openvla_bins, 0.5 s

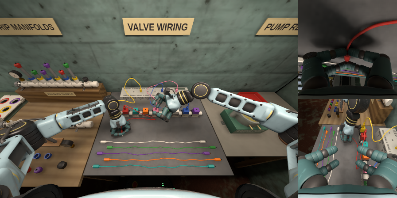R 23 56 483, -82 41 40, -5 -76 65, 38, tips 19 -27 112, 19 27 112, -19 27 111, -19 -27 112. L -159 211 602, 13 86 49, 93 -28 25, 1, tips 18 8 106, 19 -9 106, -19 -5 109, -19 4 109. Base. Head 0 49. Camera 590, 0 -66 -75

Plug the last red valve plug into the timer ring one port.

125 125 128 127 123 133 88 128 128 128 128 128 128 128 128 128 128 128 128 128 111 110 132 132 129 0 128 129 131 128 127 132 128 126 132 128 129 133 128 128 128 128 128
